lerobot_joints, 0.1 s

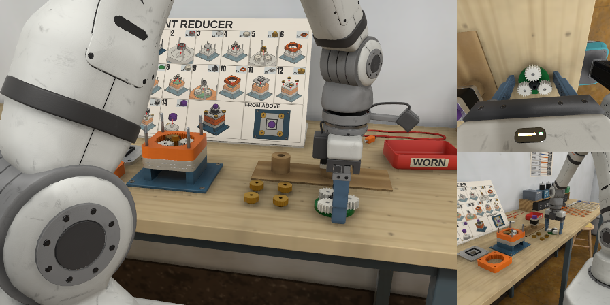R joints 34 23 120 0 37 -124, 426 -249 12, 0 0 -100, -100 1 0, 78. Torso joints 405. Base. Camera -222 -220 334, 91 21 -35, 22 -97 -1
{"j1.pos": 34.2, "j2.pos": 22.9, "j3.pos": 120.3, "j4.pos": -0.2, "j5.pos": 36.7, "j6.pos": -123.7, "grip.pos": 71, "t1.pos": 405.0, "forward.pos": 0.0, "left.pos": 0.0, "turn_left.pos": 0.0}

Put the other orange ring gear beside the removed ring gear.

{"j1.pos": 34.3, "j2.pos": 21.7, "j3.pos": 119.8, "j4.pos": -0.2, "j5.pos": 38.5, "j6.pos": -123.8, "grip.pos": 71, "t1.pos": 405.0, "forward.pos": 0.0, "left.pos": 0.0, "turn_left.pos": 0.0}
